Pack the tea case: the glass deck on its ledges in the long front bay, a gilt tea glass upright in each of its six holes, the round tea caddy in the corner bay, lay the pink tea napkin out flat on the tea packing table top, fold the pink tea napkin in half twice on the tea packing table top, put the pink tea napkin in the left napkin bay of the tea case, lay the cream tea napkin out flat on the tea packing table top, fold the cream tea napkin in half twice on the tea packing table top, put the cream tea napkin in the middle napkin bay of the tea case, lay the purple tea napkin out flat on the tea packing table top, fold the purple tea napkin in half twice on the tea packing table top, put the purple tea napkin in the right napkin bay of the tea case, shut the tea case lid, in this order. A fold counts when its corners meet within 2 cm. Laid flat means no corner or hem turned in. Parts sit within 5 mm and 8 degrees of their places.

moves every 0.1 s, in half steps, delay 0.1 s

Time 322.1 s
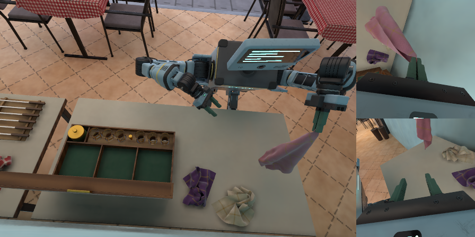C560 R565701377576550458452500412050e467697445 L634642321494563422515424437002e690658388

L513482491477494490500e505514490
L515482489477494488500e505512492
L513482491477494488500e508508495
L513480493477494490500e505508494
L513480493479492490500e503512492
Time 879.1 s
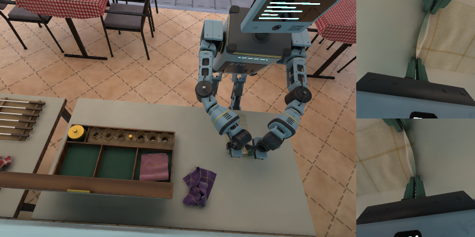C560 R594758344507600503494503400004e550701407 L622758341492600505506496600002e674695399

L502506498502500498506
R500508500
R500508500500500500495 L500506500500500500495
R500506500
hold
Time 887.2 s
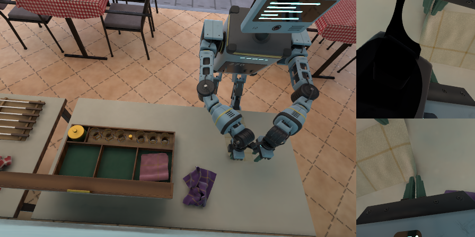C560 R592752335503599490493490401005e553697406 L622744332492598484505516599035e678688397

R500504500500500500504
R500506500500500500504
R500508500
R500510502
R500510502
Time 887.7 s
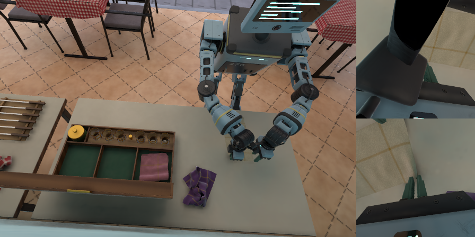C560 R592754335503600490493491401008e553698406 L622744332492598484505516599035e678688397

R500512502
R500510502500500500503e494498503
R498510502500500500503
R498510500500500500495
R498512500
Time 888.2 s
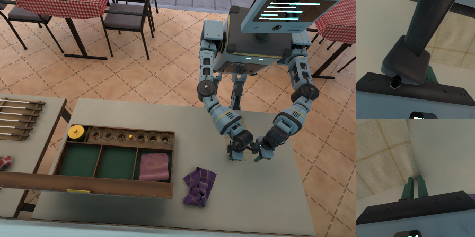C560 R592757335503600490493491401004e552699406 L622744332492598484505516599035e678688397

R500510498
hold
R500502500
hold
R500502500
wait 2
R500500500
R500496500
R500488500
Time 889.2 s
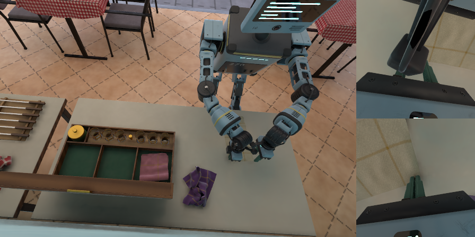C560 R592758335502600491493491401002e553700406 L622744332492598484505516599035e679688397

R500480502500500500509
R500476504
R501476506500500500520
R503478510
R505482510500500500505
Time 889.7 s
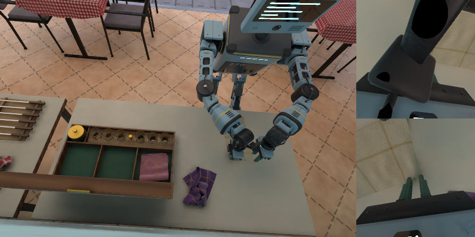C560 R592753336502600490493491401025e550697406 L622744332492598484505516599035e679688397

R505488508
R503494506
hold
hold
hold
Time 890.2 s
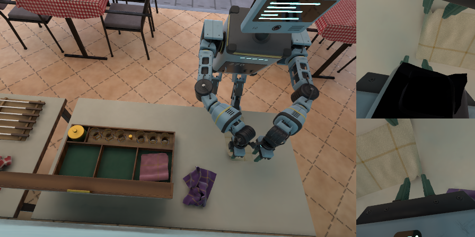C560 R593750338502600490493491401030e549697406 L622744332492598484505516599035e679688397

R500502500502500500503
R500504498502500500492
R500508498504500500500
R500512498506500499482
R498514496508500501500
R497516494510500501497
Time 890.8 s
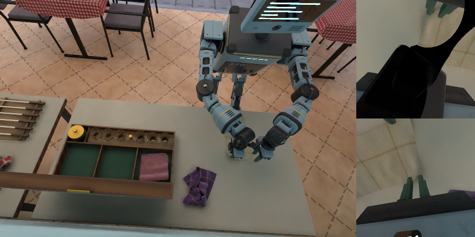C560 R593752337502600494493495400015e553697406 L622744332492598484505516599035e678688397

R500518496
R500518498504500502500
R498516500
R500514500
R500510500
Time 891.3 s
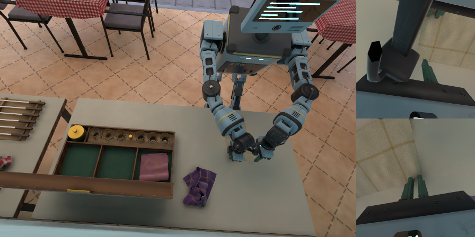C560 R592757337501600500493500400012e559698405 L622744332492598484505516599035e678688397

R500506500
hold
hold
hold
R500502500
R500504500
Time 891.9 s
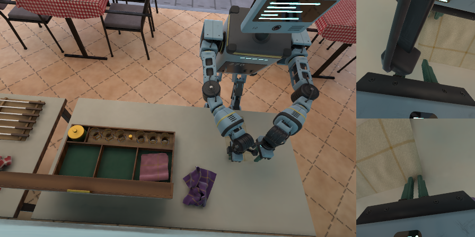C560 R592758337501600499493499400012e559698406 L622744332492598484505516599035e679688397

R500506500
R500508500
L500500500
hold
hold
R500506500
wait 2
R500506500500500500505
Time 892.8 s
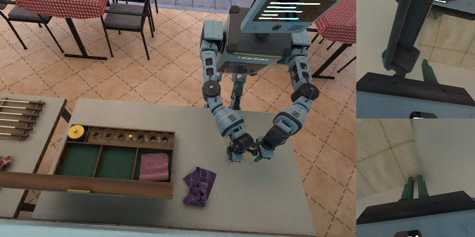C560 R592758337501600499493499400012e559699406 L622744332492598484505516599035e679688397

R500506498
hold
R500506496
hold
hold
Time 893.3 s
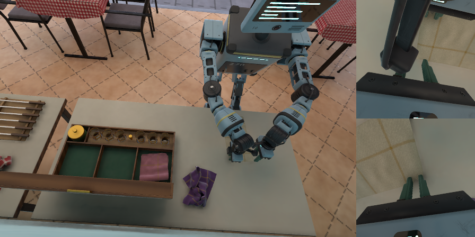C560 R592758336502600499493499400016e560698406 L622744332492598484505516599035e679688397

R498506498500500500504
R498506496
R498506496500500500504
R500506496
hold
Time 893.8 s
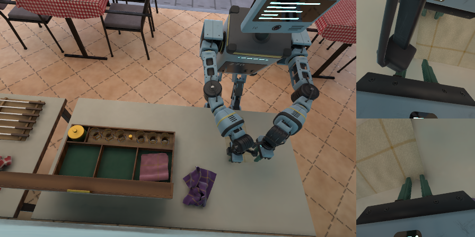C560 R592758335502600499494499400023e561698405 L622744332492598484505516599035e679688397

hold
hold
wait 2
R500508500498500500500
R500510500496500500500
R498510500496500500500
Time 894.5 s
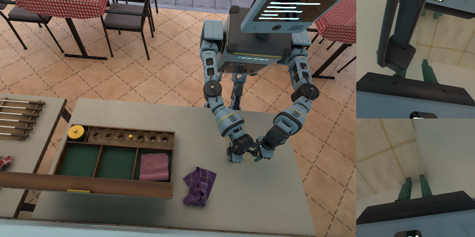C560 R592758335502600497494497400023e560699406 L622744332492598484505516599035e679688397

hold
hold
R500512500
hold
hold
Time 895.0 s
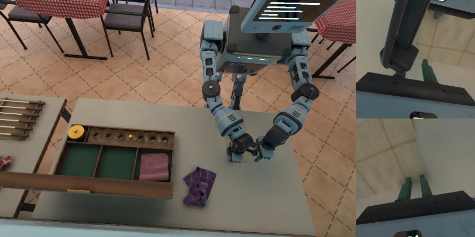C560 R592758335502600496494496400023e559699406 L622744332492598484505516599035e679688397

R498510500
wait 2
R500510498498500500503
hold
R498512498500500502504
hold
R500510498
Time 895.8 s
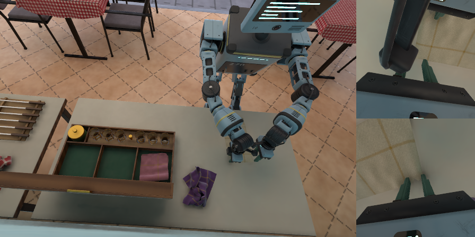C560 R592758335501600496494496400029e559699406 L622744332492598484505516599035e679688397

R500510496
R498510496500500500503
hold
hold
hold
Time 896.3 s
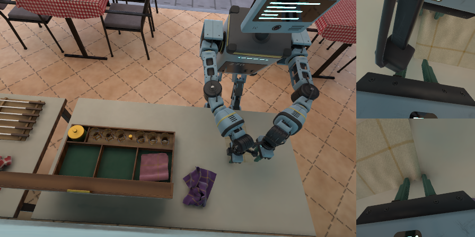C560 R592758334501600497494497400032e561698405 L622744332492598484505516599035e679688397

R500512498
hold
hold
R498506498 L500502502502500500500
R498500498498500500500 L501500506504500500500
R498488500496500500500 L501500510506500499500
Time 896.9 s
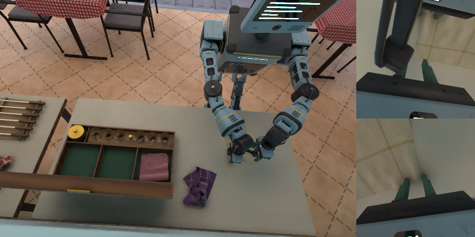C560 R592758334501600497494497400032e560698405 L622744332492599485505515599035e679688397

R500474504 L501500516506500499500
R501466510498500498500 L502500522508500499500
R502466518500500498505 L500500524510500499500
R502468528502500496500 L500502526512500499500
R503472534503500494500 L500502526510500499500
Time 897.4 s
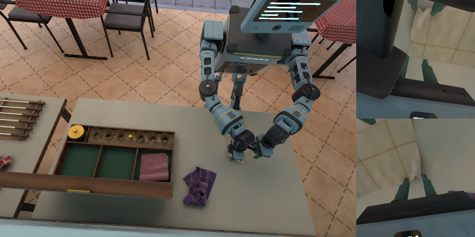C560 R592752336502600495494495400037e554697406 L622744337492599492505509599035e680688397

R503478532503500494500 L500500522508500499500
R502482528504500496500 L500500518508500499500
R502488520 L501500512508500499500
R501492512502500498503 L501500508
R503496506
